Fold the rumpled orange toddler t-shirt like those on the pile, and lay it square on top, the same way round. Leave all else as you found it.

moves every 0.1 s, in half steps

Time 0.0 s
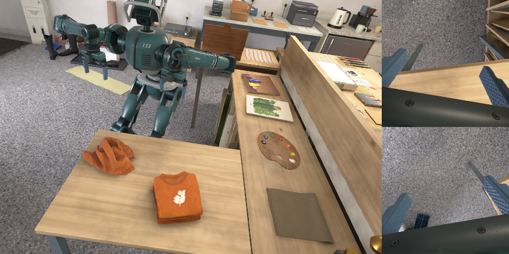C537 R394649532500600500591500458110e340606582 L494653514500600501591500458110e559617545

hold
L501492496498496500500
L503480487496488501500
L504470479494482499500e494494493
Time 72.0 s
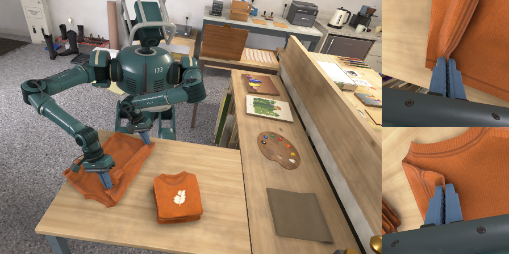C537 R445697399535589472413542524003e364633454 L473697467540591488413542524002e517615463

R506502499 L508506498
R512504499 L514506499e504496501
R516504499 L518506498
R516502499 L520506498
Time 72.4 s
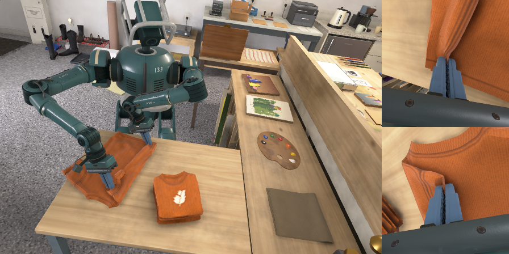C537 R447697399535589472413542524003e365632454 L475697467540591488413542525002e519614463

R518502498 L522506497
R520504498 L524506497
R524504497 L526504498
R524504499 L526504498
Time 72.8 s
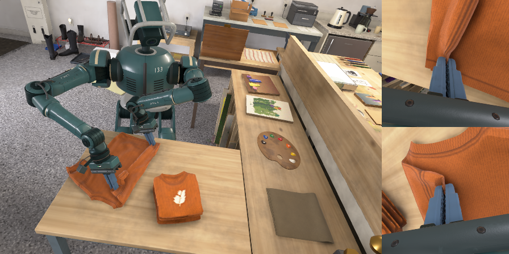C537 R451697398535589472413542524003e368633452 L479697467540591488413542524002e523614463

R522504499 L526504498
R522504497 L524504497
R522504497 L524504497
R522504499 L524504497
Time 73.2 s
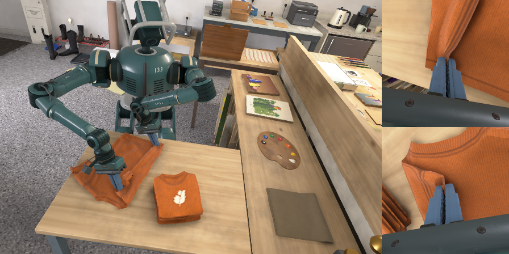C537 R455697398535589472412542524003e372633450 L484697467540591488413542524002e527613464

R520504498 L522504497
R520504498 L520504498
R518504498e517492494 L518504498
R514504499e513494495 L516504499
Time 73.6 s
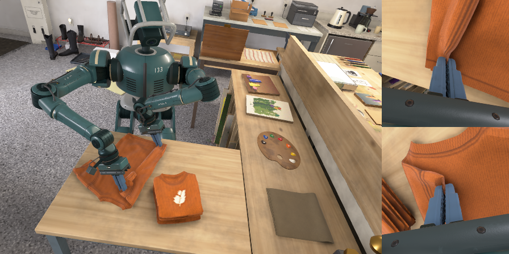C537 R459697398535589472413542524003e375632449 L487697466540591488413542524002e531613465

R508504498
L506504499
hold
hold
R500500500500500500508 L504500499500500498510
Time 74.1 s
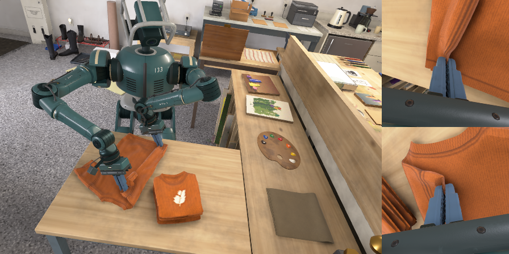C537 R460697398535589472413542524003e376632449 L488697466540591488413542525004e532613465

R500496500500500500510 L504496499500500498507
R500496500500500500505 L500496500
R498498498500500500505 L498498500500498500507
R498496498 L498496498
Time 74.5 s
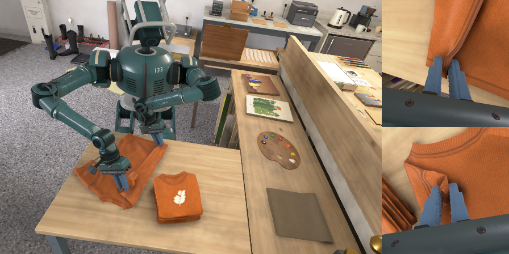C537 R460697398535589473413542524014e376632449 L488696466541590488413543524011e531612465

R498494498500500500510 L498496500500500500513
R498494500 L498496500
R498494500 L498496500
R496490501 L496490501
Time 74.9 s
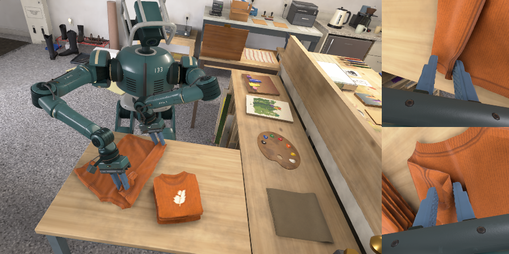C537 R459695398535589473413542524024e376631449 L488695467541590488413543524024e531612465

R493484504500500500505 L492484502500500500504
R487480505 L487480505
R485478505 L485478505
R486478503 L486478503e491482504
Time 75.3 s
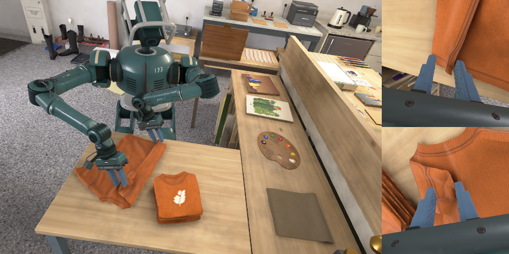C537 R456691399535589473413542524029e373629450 L485690467541590488413543524028e530610466

R490480502 L488482503
R494488501 L494490501
R498498500500500500503 L498496500500500500503
R500502500
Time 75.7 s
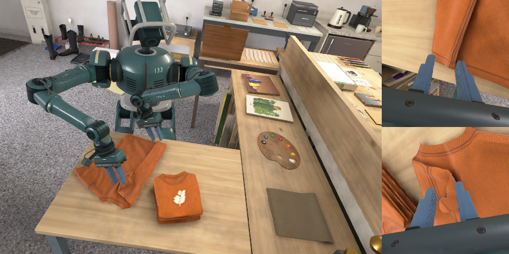C537 R455689399535589472413542524029e371628451 L484688467541590488413543524031e529608466

hold
hold
R500500500500500500503
hold
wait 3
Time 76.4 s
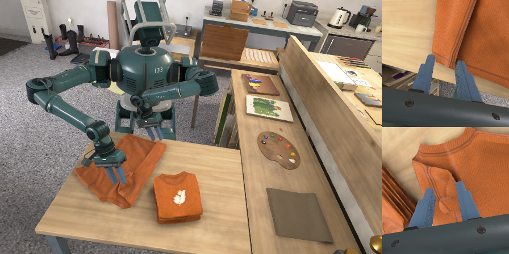C537 R455689399535589472413542524032e371628451 L484688467541590488413543524031e529608466

R485486505505504505500 L489488504505500505500
R468472513510506510503 L475476507509498512503
R457460517513508514500 L463466508510498516500
R449460519516510515500 L457466509512498520500
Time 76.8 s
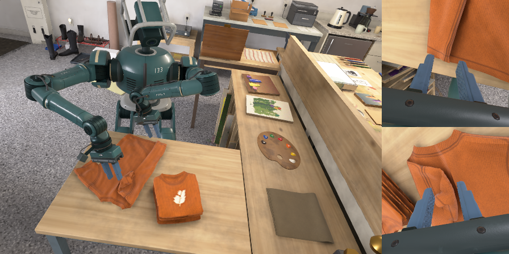C537 R450684401529593477411535530035e370625452 L479684469534594493410535525034e530607467

R440464523518510517500 L449472511515498521500
R434476526520510516500 L445480512515496521503
R431488529517512515500 L439490513510498516500e478506492
R429498530515514511503 L437496511507500513500e463504491
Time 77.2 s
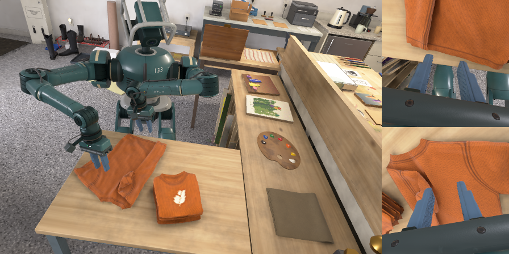C537 R436678406517598487411521541035e365620455 L468680471521598502405519526037e529609466

R425502532512514510500 L435500510506500511500e457508491
R427504532512512508504 L435502510506500511500
R431504531512510508500 L437502510506500509500
R434504528510510506500 L440500509504500509503
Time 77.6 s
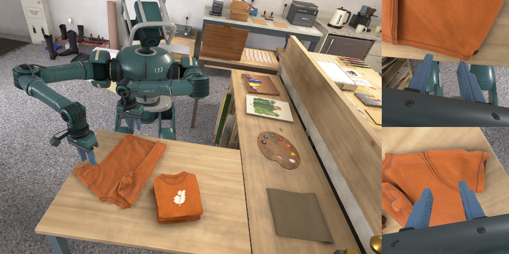C537 R421679413510599494414512550039e355620461 L454680473514599507404511527037e520611464

R442506527508510507500e467496528 L448500507504498507500
R454506522507508505500 L456500505503498505500
R474502514505504503500 L474500504501500504500
hold
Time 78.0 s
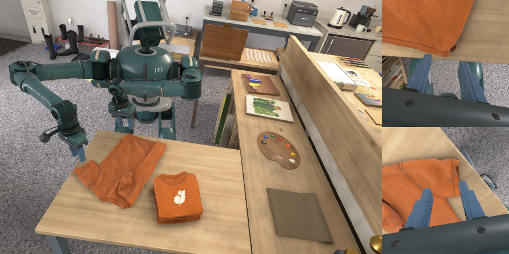C537 R411680418507600498417507555039e349620466 L445680474510599509404507526040e513613463

R500500500 L500500500
hold
hold
hold
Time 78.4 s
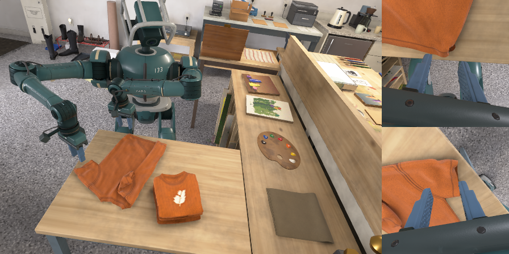C537 R411680418507600498417507555039e350620466 L445679474509599508404507527040e513613463

R520500496500498502500
R541500489499494504497
R558500485499490504500
R564500484499490504500
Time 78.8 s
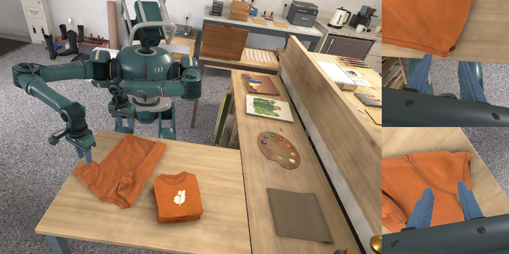C537 R420680415504600498414505551036e356619461 L445679474509599508404507527040e513613463

R572500483497488505500
R578498481497488507497
R580498481497488507500
R580500481497486507500
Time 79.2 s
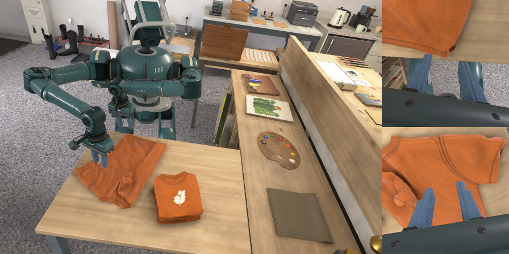C537 R436680411499600497410501543033e371618453 L445679474509599508404507527040e513613463

R578500483497486507500
R578500483497486507497
R574502484497488507500
R570508485497488505500
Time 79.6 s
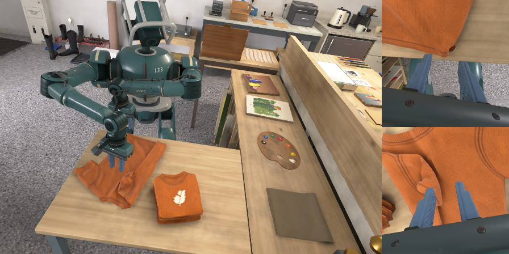C537 R453680408495600495406497534030e388618448 L445679474509599508404507527040e513613463

R563520489497488505500
R557530490499490504500
R549534491499492504500
R538532494499494504500
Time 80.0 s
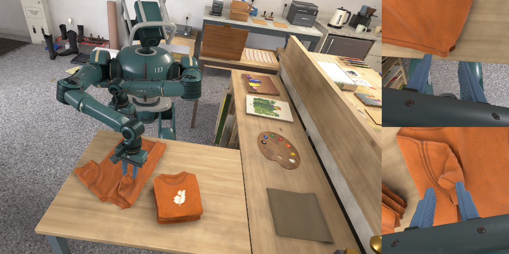C537 R464686406491599494404493528030e402621446 L445680474509599508404507527040e513613463

R522520497
hold
hold
hold
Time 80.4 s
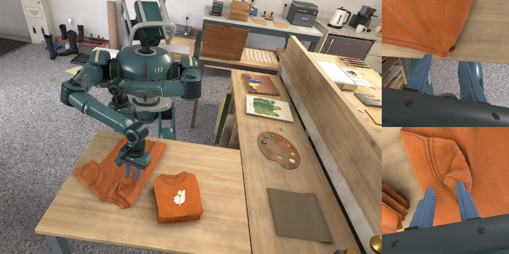C537 R466688406491599493404493527030e406623446 L445680474509599508404507527040e513613463

hold
hold
R500498498
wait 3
R500508498
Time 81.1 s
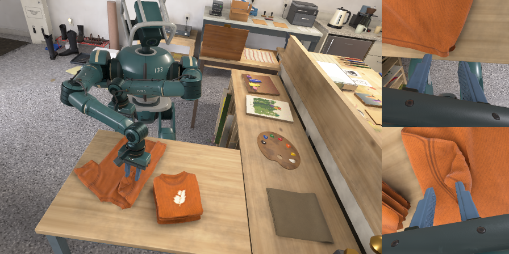C537 R466687406491599493404493527030e406623446 L445680474509599508404507527040e513613463

R498516498
R496522499
R495524497
R495526497
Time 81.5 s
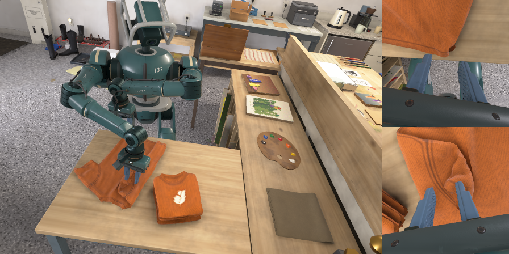C537 R465692405491599493404493527030e406625445 L445679474509599508404507527040e513613463

R495526497e500504500
R495524497e500504500
R498518498
hold
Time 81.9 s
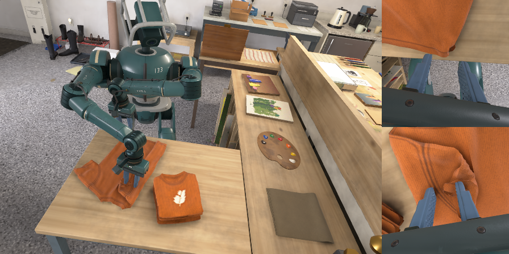C537 R464697405491599493404493527030e406626445 L445680474509599508404507527040e513613463

R500502500500500500497
R500500500
hold
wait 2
R498500500500500500496
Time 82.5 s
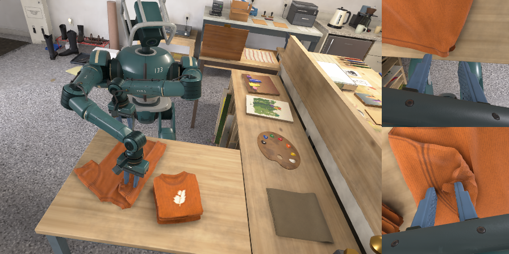C537 R464697405491599493404493527027e406627445 L445679474509599508404507527040e513613463

R496500501500500500490
R494500501
R494500501500500500494
R494500501
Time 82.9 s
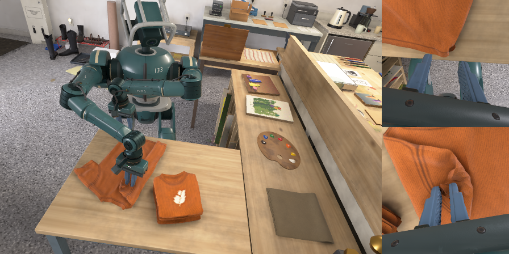C537 R463697405491599493404493527012e405626445 L445679474509599508404507527040e513613463

R494500501500500500496
R494500501
R494502501500500500495
R494502501
